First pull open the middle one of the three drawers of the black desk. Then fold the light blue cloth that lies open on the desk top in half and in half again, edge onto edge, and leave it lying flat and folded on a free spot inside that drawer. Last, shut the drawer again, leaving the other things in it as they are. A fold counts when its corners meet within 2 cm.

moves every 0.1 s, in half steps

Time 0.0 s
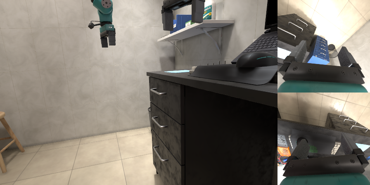C511 R535477369500600500442500581094 L457474485500600500442500582094

L500500500500500500460
L506512495500508497460
L514528488499518492460
L520542480499526487460
L525548476499532484462
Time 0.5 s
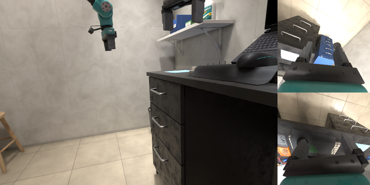C511 R535477369500600500442500581094 L460481482507600499455504589058

L527552475499534484500
L526554474500532483500
L526554474503532482500
L526554474503534482500
L526554474503532482500
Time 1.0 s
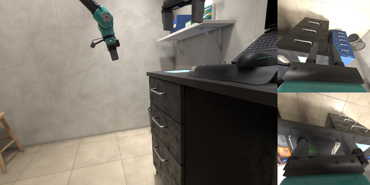C511 R535477369500600499442500581094 L468496475522597495487508599034

L529556474506532482500
L527556473507532483500
L527556473508532481500
L529558474510530480500
L529556474511530481500
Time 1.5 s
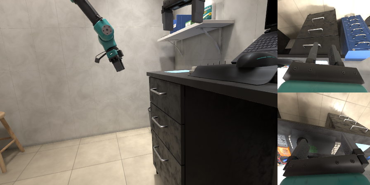C511 R535477369500600499442500581094 L475510468535593494514501599034

L530556472513530482500
L530558472513528482500
L528558471514528481500
L527558473517528480500
L529556474520526482500
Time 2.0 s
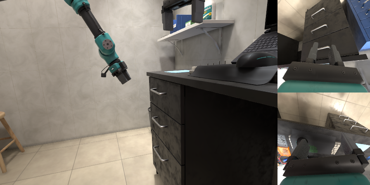C511 R535477369500600499442500581094 L483527460551586495542481589034

L529558474523524482500
L529558474523524482500
L529558474523524482500
L529556474524524483500
L526556474526522484500
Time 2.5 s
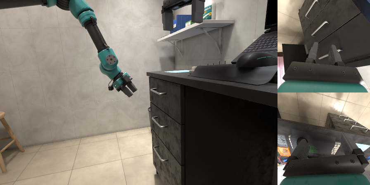C511 R535477369500600499442500581094 L491543453564577500555455570034

L527554475527520483500
L527554475529518484500
L526554474530516485500
L526554474530516485500
L525552476530514485500
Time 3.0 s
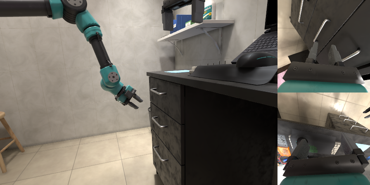C511 R535477369500600499442500581094 L499558446575566508556430545034

L526550477532512486500
L525550479532512486500
L524550477534510487500
L518542481530508489500
L516532484523506492500
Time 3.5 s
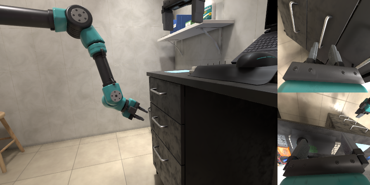C511 R535477369500600499442500581094 L505571441583553518551415517034

L510518493515502493500
L505510494508502496500
hold
L500502500
hold
hold
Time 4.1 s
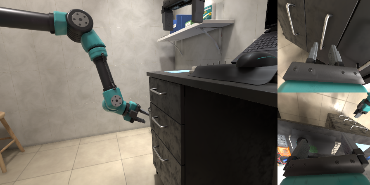C511 R535477369500600500442500581094 L506573440584550520549413511034

L503502500
L514510505
L527520510
L543528516
L549534518
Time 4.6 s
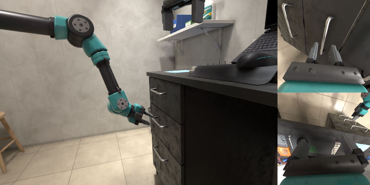C511 R535477369500600499442500581094 L513578442584550520549413511034

L546530515
L535522510
L527516507
L521514505
L512506504
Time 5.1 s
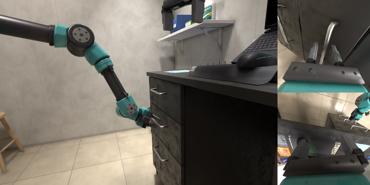C511 R535477369500600499442500581094 L521583445584550520549413511034

hold
L500500500
L500500500500500500466
hold
L500500500
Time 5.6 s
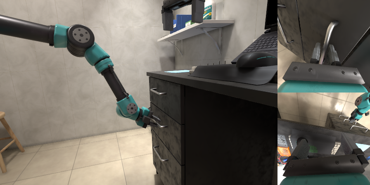C511 R535477369500600500442500581094 L522583445584550520549413511018

hold
hold
hold
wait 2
L494502498
L484502496
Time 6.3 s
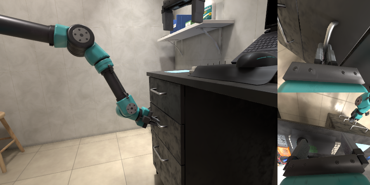C511 R535477369500600500442500581094 L521583445584550520548413512010

L467502491
L451502487
L434502485
L422502481
L412504479
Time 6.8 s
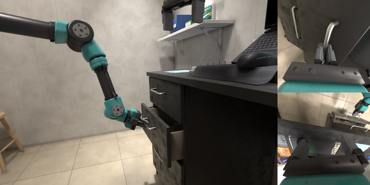C511 R535477369500600500442500581094 L504583441585549520548413512010

L406504477
L403504477500500503500
L403502477499500504500
L403502477
L403502477
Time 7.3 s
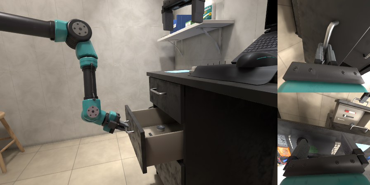C511 R535477369500600500442500581094 L477583434584550520549414512010

L403502477
L403500477
L403500477
L406500480
L417500482
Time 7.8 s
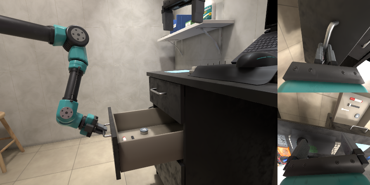C511 R535477369500600500442500581094 L451583428584551520549414512010

L430500484
L445500488
L461500492
L475500497
hold
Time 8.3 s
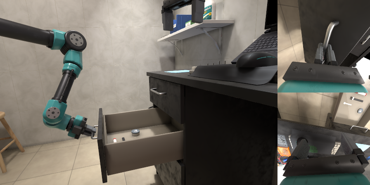C511 R535477369500600500442500581094 L441582425584551520549414512010

hold
hold
R502504518502500497460
R504510542505500494460
R507514566507500490460
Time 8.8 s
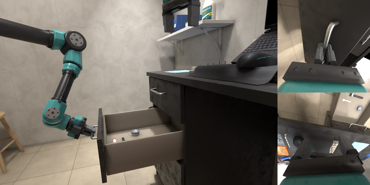C511 R535478373502600501442500581081 L440582425584551520549414512010

R509518580509502487465
R510522593510502485500
R510522596512500484500
R509522600512500484500
R511522601512502484500
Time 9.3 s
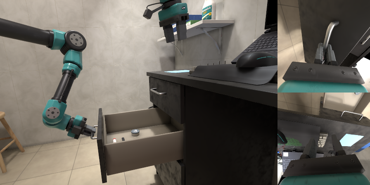C511 R538484400517598511443500582046 L440582425584551520549414512010

R511522601512502484500
R510522599512500484500
R510522599512500484500
R510522599512502484500
R510522599512502484500
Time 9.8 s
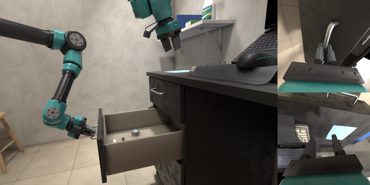C511 R541489425530594519444501583046 L440582425584551520550414512010

R513524598513500482500
R520532596512500484500
R525536592512500484500
R526538580510500485500
R527536566508500489500
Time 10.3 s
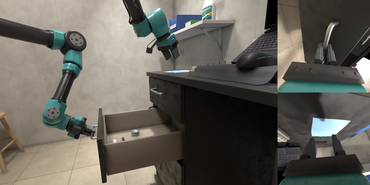C511 R547499451543586528445500583046 L440582425584551520550414512010

R522526545506500492500
R516516526505500494500
R510508514
R505506506
hold
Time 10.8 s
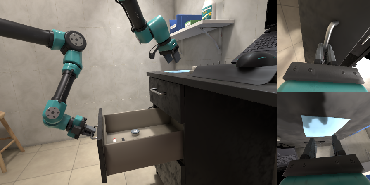C511 R550502457546583531445500583046 L440582425584551520550414512010

R500502500
hold
hold
R502502501
R506514505
R513528509
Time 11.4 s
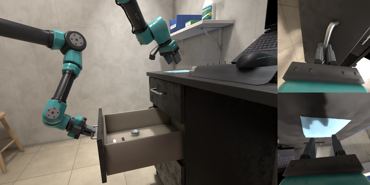C511 R550504457546583531445500583046 L440582425584551520549414512010

R518536513
R518540513
R518536513
R516528512501500498500
R510518507
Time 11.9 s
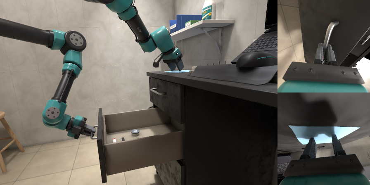C511 R555514461546583531445500583046 L440582425584551520550414512010

R505508503
R503504502
hold
hold
R500506500
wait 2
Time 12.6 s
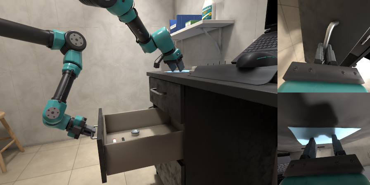C511 R556514461547583531445500583046 L440582425584551520549414512010

R498506499499498502500
R496506495
R494508488497494505500
R492510480494488508500
R488514472493486510500
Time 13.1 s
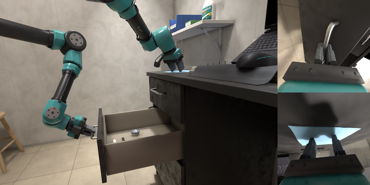C511 R555514459543585531440500580046 L440582425584551520549414512010

R483516466491482513500
R481520462488478513500
R478522455487476515500
R476526451484476516500
R473526451482476514500
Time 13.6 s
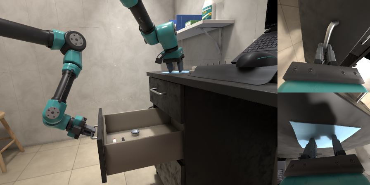C511 R550515448525592529424501565046 L440582425584551520549414512010

R472528453482476514500
R474526454483478513500
R476526458485480511500
R480524463486484510500
R484522471490488507500
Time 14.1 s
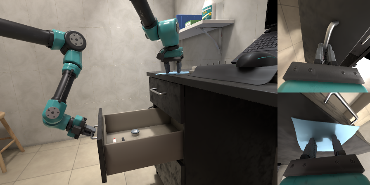C511 R544515438512597521414500550046 L440582425584551520549414512010

R488518479494492505500
R490518486495496504500
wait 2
R498516496
hold
R498516496500500500500 L500500500500500500500
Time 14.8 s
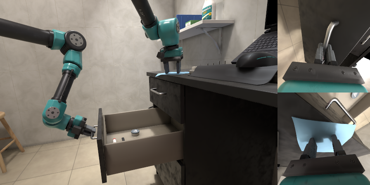C511 R543516436510598518412500548046 L440582425584551520549414512010

hold
hold
hold
R495516494 L500500500500500500524
R493514490
R493514490
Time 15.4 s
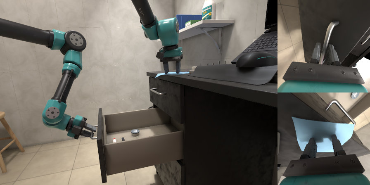C511 R542516435510598519412500548046 L440582425584551520549414512027

R494514491 L497498500
R497508493 L484492498500500507500
R498502496499498502500 L470482493498500513500
R500486497502490501500 L464472492494502518500
R501470498503482500490 L467462491490504520500
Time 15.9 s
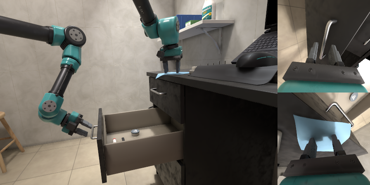C511 R542513434509598520410499543046 L434578424578560517558420514034

R504464498503474500486 L480444490485506521500
R505470496503468500500 L493422493479510522497
R509482494504468501500 L505408496479512522500
R510486493504468501500 L516402502481512523500
R510488493503466500500 L529402508482510522500
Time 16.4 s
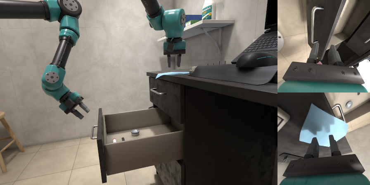C511 R544507433502597524401498515032 L434555423564576499575437520031

R511488495503466500500 L538402512484508518500
R509492494504468501500 L550408516488506516500
R509494494504466501500 L559412520491504516500
R509496494503466500500 L567420523492500514500
R509498494503468500500 L571426524492498514500
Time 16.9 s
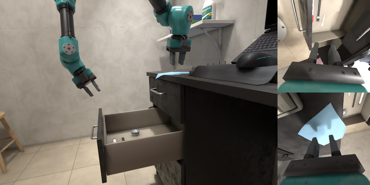C511 R546505431494596527402498482032 L449531428553584489584451524031

R510498493504468501500 L577430526492496511500
R509500494503466502500 L579436527492494511500
R508502496502466501500 L582444527493492513500
R506502495503470500500 L583450525492492511500
R506500495503474500500 L572460520490494510500
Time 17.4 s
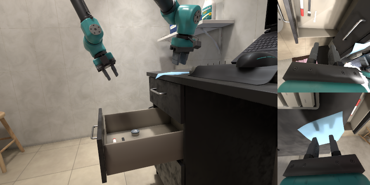C511 R548505429485595527411499454032 L471516435544589486587463533031

R506502495503480500500 L557472516494496508500
R505502496503482500500 L550478516497494508500
R504500498502482501500 L554476517496492509500
R502500497502484501500 L572472520493492510500
R503500495502486501500 L591470521489490512500
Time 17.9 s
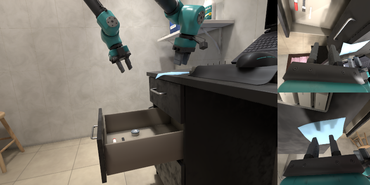C511 R550505428480595526421500439032 L488508440536592483587473540031

R504500498500490500500 L598472521490488515500
R502504501500494500500 L601476521490486515500
R500500500 L600482518488486513500
L598488514488488513500
L591494511489488512500
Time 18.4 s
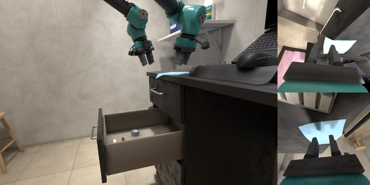C511 R550506428479594525423500436032 L515503445525594476584491553031

L584498506490488510500
L576502503493488507500
L566506501495490504500
L559508500493490503500
L550508499494492501500
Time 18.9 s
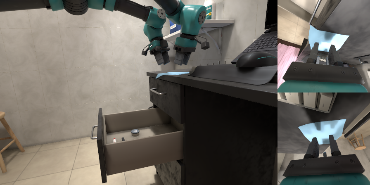C511 R550506428479594525423500436032 L533504445522593472579500561031

L536508498497494500500
L523504499498496499500
L511504498
L504500501501498498500
hold
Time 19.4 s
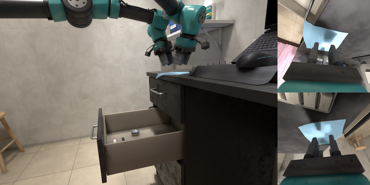C511 R550506428479594525423500436032 L538505445523593471577500563031

hold
hold
hold
R502514501 L498512503
R506532502 L495528511
R506542502 L493540513
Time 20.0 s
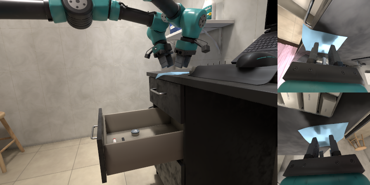C511 R551510428479594525423500436032 L538509446523593472577500564031

R504540501500502500500 L494538508
R503528500 L498528503
R500516500 L500516500
R500510500 L501510498
R500508500 L500508500
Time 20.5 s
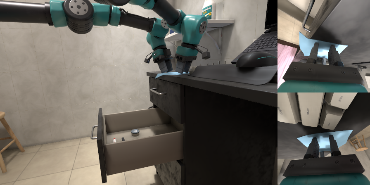C511 R551515428479595525422500437032 L537515447523593472577500564031

L500510500
hold
hold
R499508502500500500490 L500510500500500500490
R499508502500500500490 L500510500500500500490
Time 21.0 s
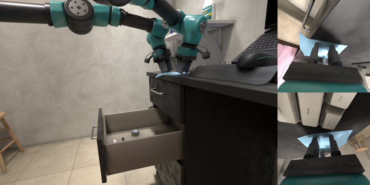C511 R551515428479595525422500437028 L537515447523593472577500564024

R500508500500500500490 L498510499500500500490
R498508499500500500490 L500508497500500500490
R498508499500500500490 L501508498499500502490
R499506502500498500491 L500510500499500502494
R499506502502498501494 L498510499498500499495
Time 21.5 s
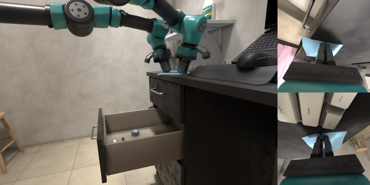C511 R551515428479595525423500437009 L537515447523593472577500564004

R499508502
L498508499
R498508499
hold
hold
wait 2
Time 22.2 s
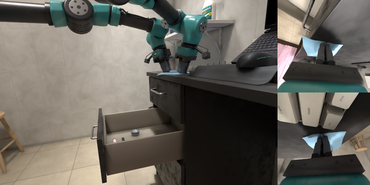C511 R551515428479594526423500436004 L537515447524593471577500564003

L498510499
hold
hold
hold
L500508500
hold
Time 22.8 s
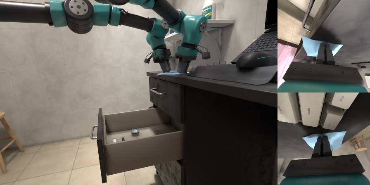C511 R551515428479594526423500436004 L537515447524593471577500564003

L498510499
hold
hold
L498508499
hold
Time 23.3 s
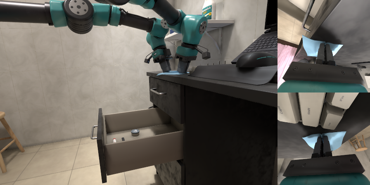C511 R551515428479594526423500436004 L537515447524593471577500564003

L498510499499500502495
hold
hold
hold
hold
L498508499
hold
hold
L498510499
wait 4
L498508499
hold
hold
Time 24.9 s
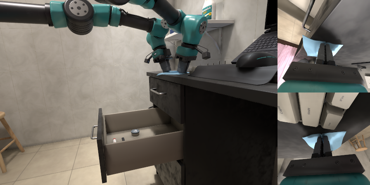C511 R551515428479594526423500436004 L537515447524593471577500564002

L500510500
hold
hold
hold
L498508499
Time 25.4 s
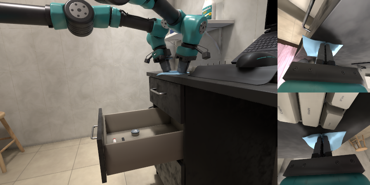C511 R551515428479594526423500436004 L537515447523593471577500564002

hold
hold
L498508499500500500500
hold
hold
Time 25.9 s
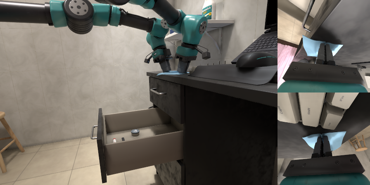C511 R551515428479594526423500436004 L537515447524593471577500564002

hold
R498486499502504494500 L501488498503504495500
R496462499505508489500 L503466500507508490500
R497442498512512484495 L506446502512512484500
R501440498514514481500 L509442504512514479500
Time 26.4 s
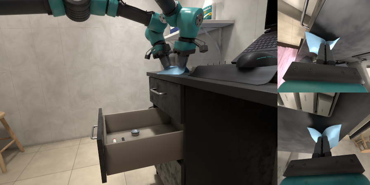C511 R551506428490594532419511442002 L538507447530592475581489558002

R510442500514516478500 L520442507514514478500
R520456502515516476500 L532456511515516476500
R531468505516518474500 L543468511516518474500
R539478508516518474500 L549476513516518474500
R536486508514514478500 L546484511514514478500
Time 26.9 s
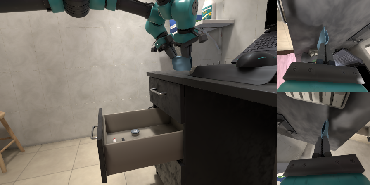C511 R558497429517588544417537458002 L548497450547586481583463542002

R528490505510510483500 L536490508511510481500
R515494503507506490500 L521494505505506489500
hold
hold
hold
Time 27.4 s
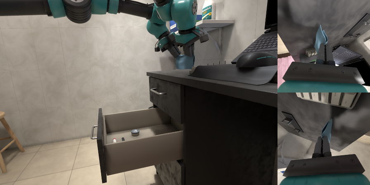C511 R561496430524585547418544463002 L552495451552584483582457537002

hold
hold
hold
hold
hold
